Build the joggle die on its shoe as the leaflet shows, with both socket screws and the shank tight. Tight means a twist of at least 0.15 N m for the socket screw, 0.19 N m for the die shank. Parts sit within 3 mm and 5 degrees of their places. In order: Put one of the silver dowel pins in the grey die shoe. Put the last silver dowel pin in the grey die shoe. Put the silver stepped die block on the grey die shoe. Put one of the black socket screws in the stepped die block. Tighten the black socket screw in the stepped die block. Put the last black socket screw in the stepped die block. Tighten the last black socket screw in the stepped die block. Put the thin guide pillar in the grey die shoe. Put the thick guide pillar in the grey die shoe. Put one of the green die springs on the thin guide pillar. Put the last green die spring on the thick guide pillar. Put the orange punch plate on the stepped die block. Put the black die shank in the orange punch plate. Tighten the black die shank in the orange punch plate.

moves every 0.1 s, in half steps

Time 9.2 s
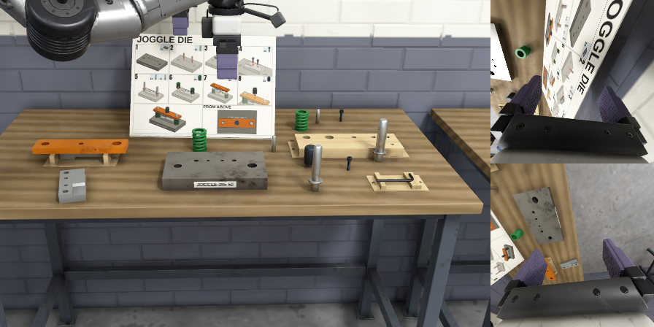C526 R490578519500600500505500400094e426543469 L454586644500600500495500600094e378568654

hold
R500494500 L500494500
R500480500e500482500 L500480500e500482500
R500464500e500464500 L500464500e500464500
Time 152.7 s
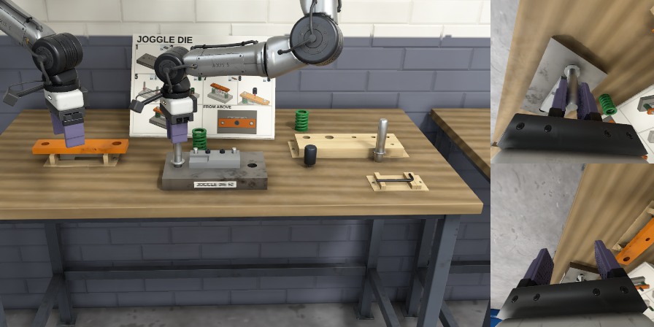C526 R406616519499600501444499583070e344527550 L459632553499600501458499591019e536566534

L502510499
L502508499
L502508499
L503508500
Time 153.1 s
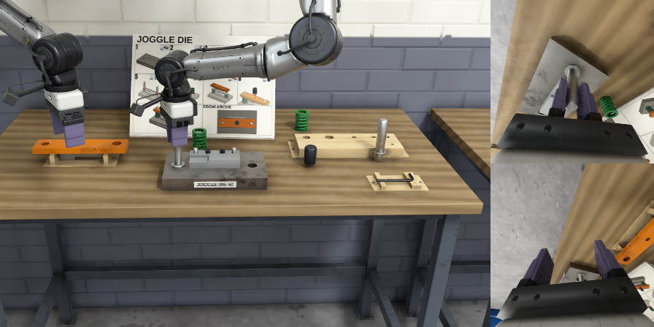C526 R406616519499600501444499583070e344527550 L459634553499600501458499591019e536566534

L503506500
hold
hold
L500498500500500500500
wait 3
L500500500500500500514
L500500500500500500512
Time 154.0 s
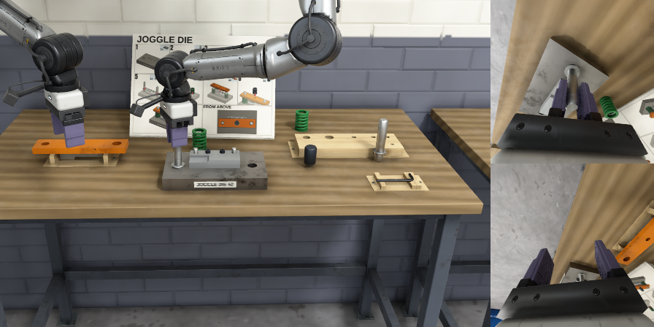C526 R406616519499600501444499583070e344527550 L459634553499600500458499591019e536566534

hold
hold
hold
hold
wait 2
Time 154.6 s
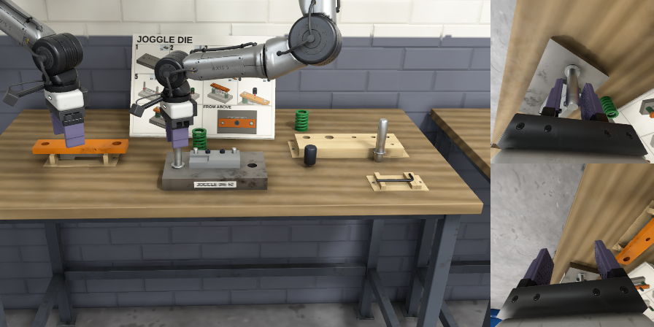C526 R406616519499600501444499583070e344527550 L459634553500600500458499591031e536566534

L503478500
L511456502499500498514
L538446507499498498500
L566448515500496500500
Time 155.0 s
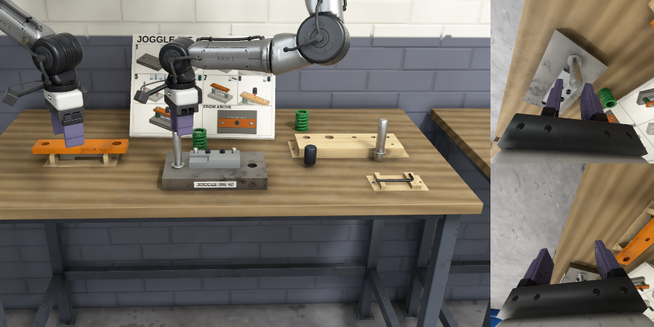C526 R405616519499600501444499583070e344527550 L464625554500600500457500590035e540565533

L593468518500496500500
L608488517500494500500
L610500518502494499500
L609500519502494499500e603474528
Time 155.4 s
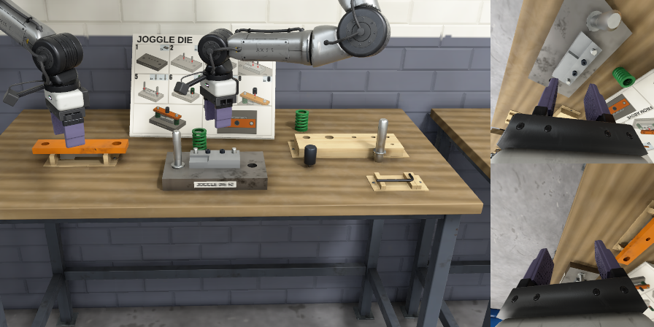C526 R406616519500600501444499583070e344527550 L486622558500600500454499589045e560561533

L604502519500494500500e606474556
L606506521499494498500e604466559
L604504519499494498500e600458560
L605500517500494500500e598450564
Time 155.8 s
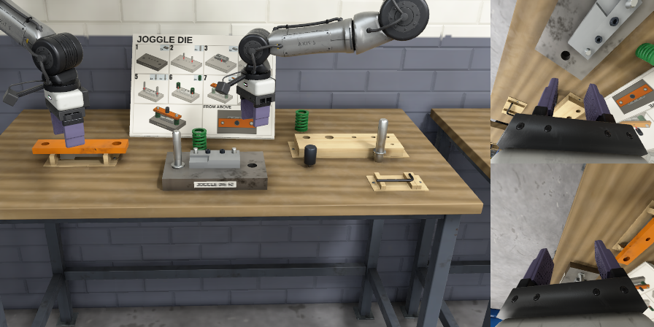C526 R406616519499600501444499583070e344527550 L509622562500600500450500586045e583554545

R500502500 L607500523500494500500e593442558
L606500528500494500500e586434565
L603500528500494500500e579430573
L606500528500494500500
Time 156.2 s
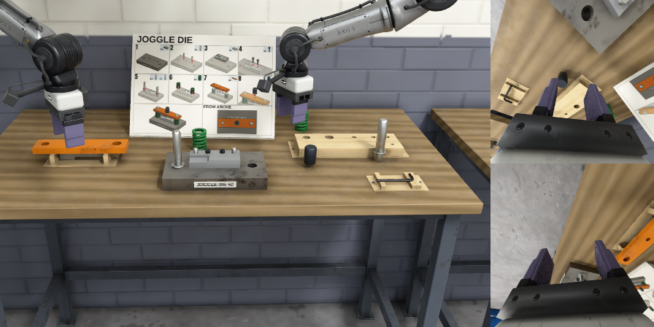C526 R406617519500600501444499583070e344527550 L531622568500600501446499584045e601540559

L608500524500494500500
L610500520500494500500
L610500523500494500500
L610500523500492500500e539420563
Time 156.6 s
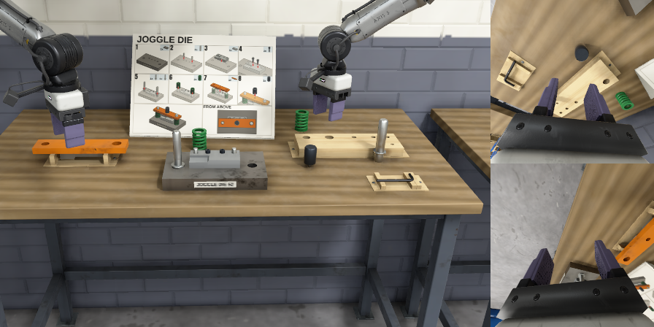C526 R406617519500600501444499583070e344527550 L554622573499600500442499582045e614523569

L608500524500494500500e529424563
L609502526499494498500
L607502520499494498500
L604500519500494500500
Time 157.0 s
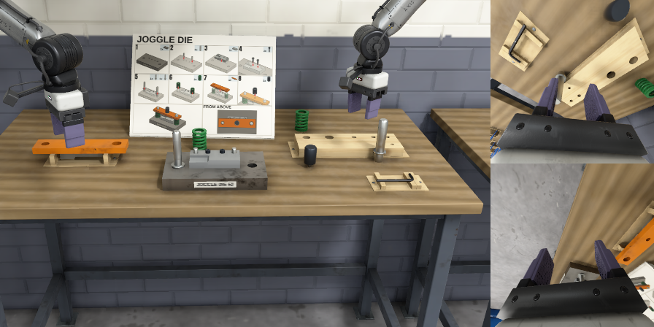C526 R406617519499600501444499583070e345527550 L578622577500600500438500579045e619508580

L594506519500494500500
L578516517
L543524508500498500500
L514526502
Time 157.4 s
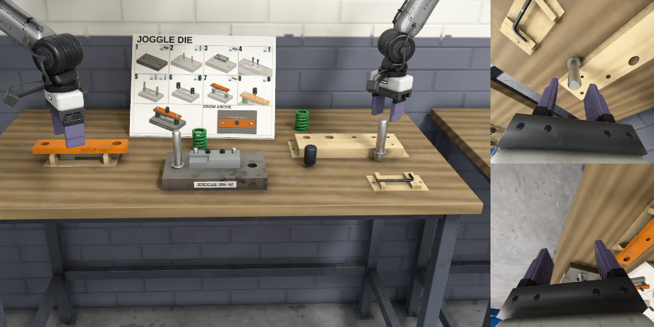C526 R406617519499600501444499583070e345527550 L591626580500600500436500577045e620503583

L500518500
L499508498
hold
hold
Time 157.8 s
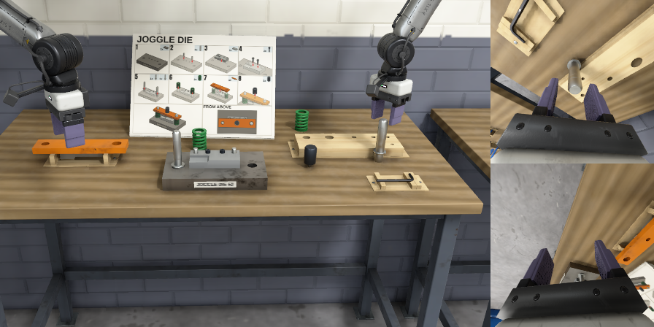C526 R406617519499600501444499583070e345527550 L591628580500600500436500577045e620505582

hold
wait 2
L498512501
L498524504
L497530502
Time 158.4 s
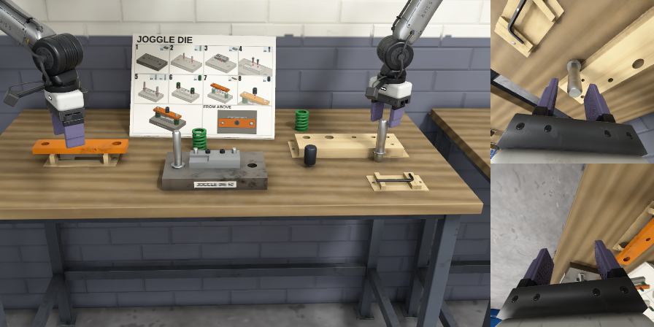C526 R406617519499600501444499583070e345527550 L591630580500600500436500577045e619507581

L497530502
L498526501
L498520501
L498512501
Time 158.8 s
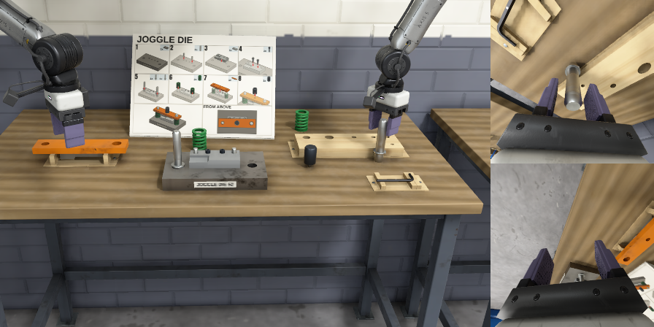C526 R406617519499600501444499583070e345527550 L590636581500600500436500577045e618513580

L498504501
hold
L502498499500500500460
L500500500500500500460
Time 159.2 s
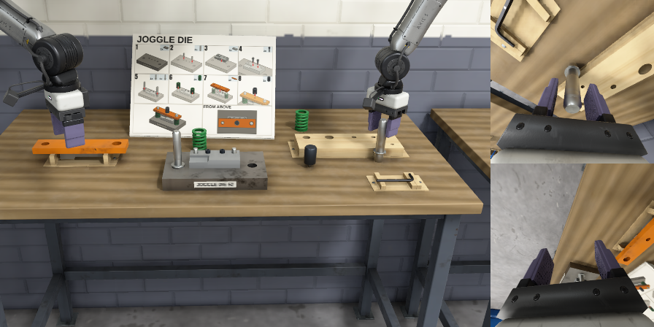C526 R406617519499600501444499583070e345527550 L590636581500600500436500577045e617513580

L500500500500500500460
hold
L500500500500500500460
hold
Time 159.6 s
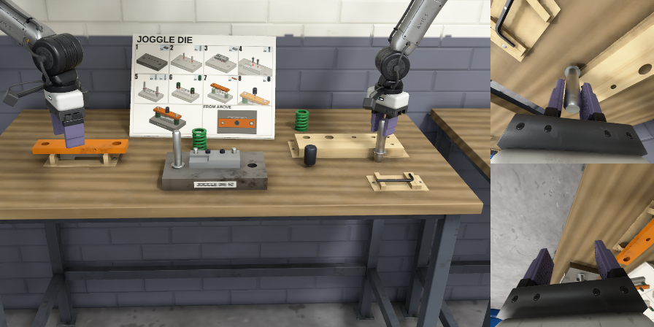C526 R406617519499600501444499583070e345527550 L590636581500600500436500577024e617513580

hold
hold
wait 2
L500472500
L494444499
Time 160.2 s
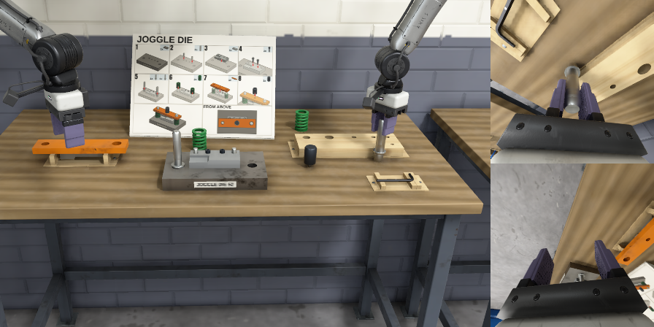C526 R405617519499600501444499583070e345527550 L590635581500600500436500577023e618511580

L475424494
L447422482
L420446473
L403474467
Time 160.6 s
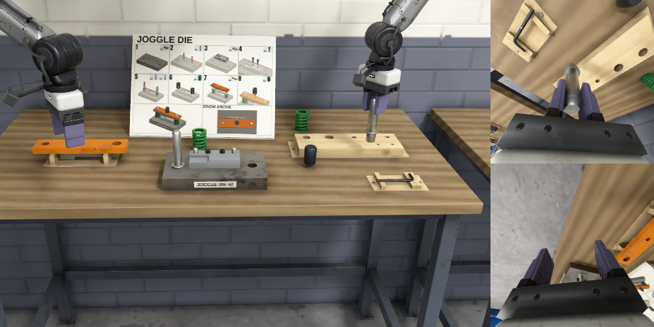C526 R406617519499600501444499583070e344527550 L580620577500600500436500577023e620503583

L393492467
L392496468
L392498468
L390496470
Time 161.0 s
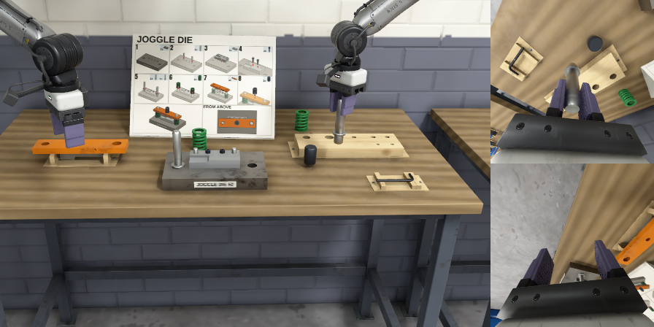C526 R406617519499600501444499583070e345527550 L557619571500600500436500577023e616517575

L389496468e459584445
L388498466e450588443
L390500462
L391500464
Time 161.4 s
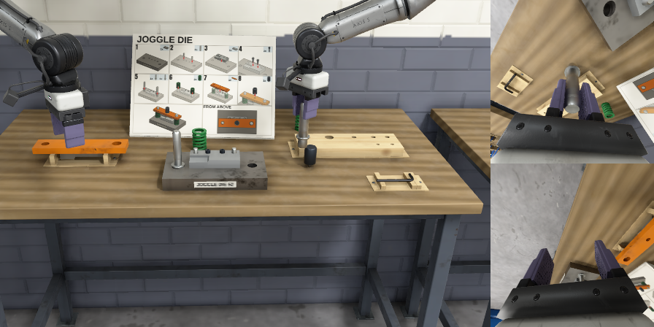C526 R406617519499600501444499583070e344527550 L533619563500600500436500577023e606535564

L389498465
L390496467
L402504473
L422516479
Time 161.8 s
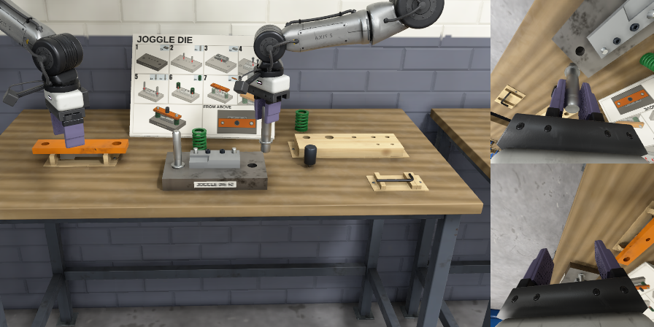C526 R406617519499600501444499583070e344527550 L511620557500600500436500577023e589551554

L455524486
L485526494
L504516499
hold
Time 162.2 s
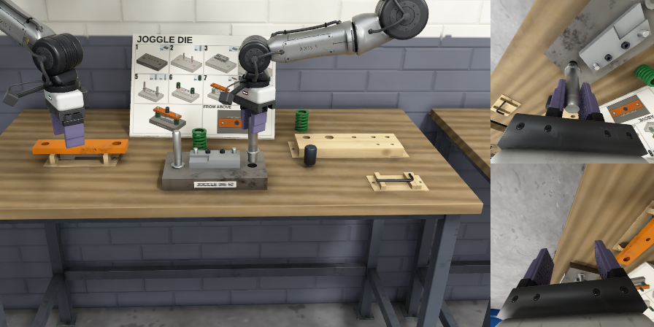C526 R406617519499600501444499583070e344527550 L505625555500600500436500577023e583555552

hold
L500498500
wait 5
L500500500
L500504503
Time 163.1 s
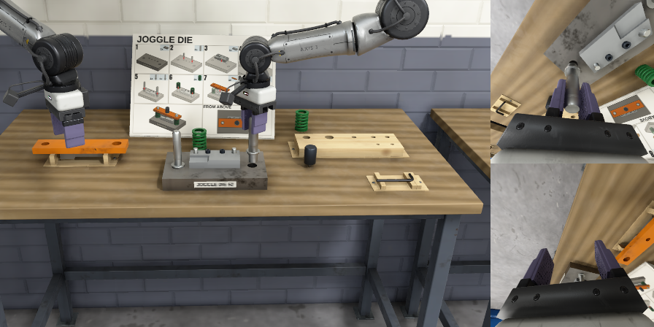C526 R406617519499600501444499583070e344527550 L505625555500600500436500577023e583555552

L498508504
L498508504
L498508501
L500508500
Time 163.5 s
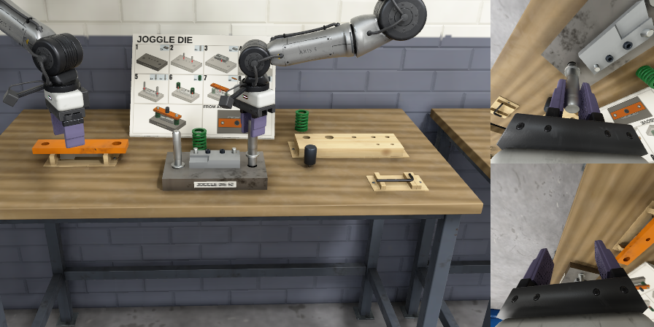C526 R406617519499600501444499583070e344527550 L505628556500600500436500577023e582556552

L501508502
L501508502
L501510502
L500510500
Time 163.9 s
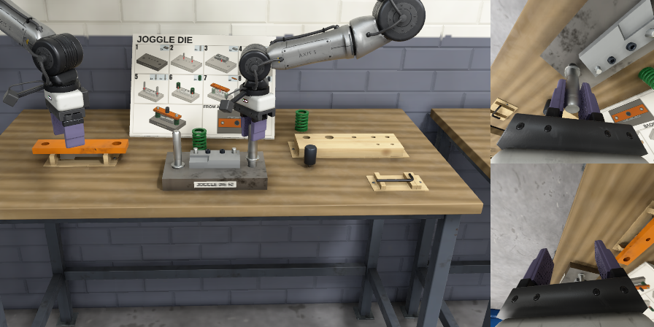C526 R406617519499600501444499583070e344527550 L505630556500600500436500577023e582556553

L500510500
L500508500
L498508501
L498510501
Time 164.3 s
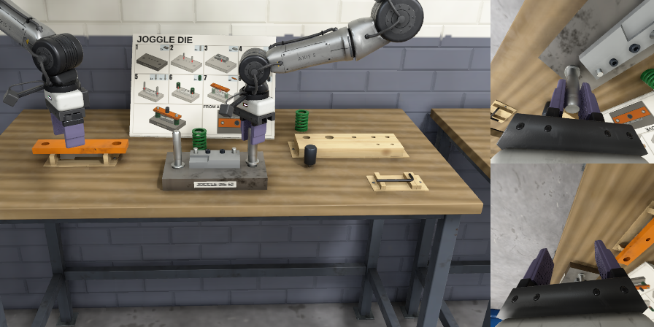C526 R406617519499600501444499583070e344527550 L505633556500600500436500577023e581557553

L498510501
L498510501
L498506501
hold
hold
L498498501
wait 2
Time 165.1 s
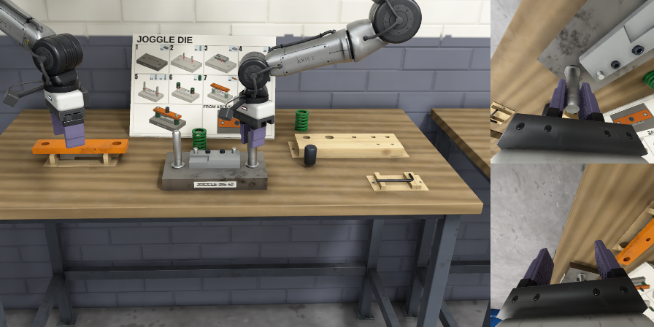C526 R406617519499600501444499583070e344527550 L505634556500600500436500577023e580557553

hold
L500498500500500500500
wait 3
L500500500500500500514
L500500500500500500512
hold
hold
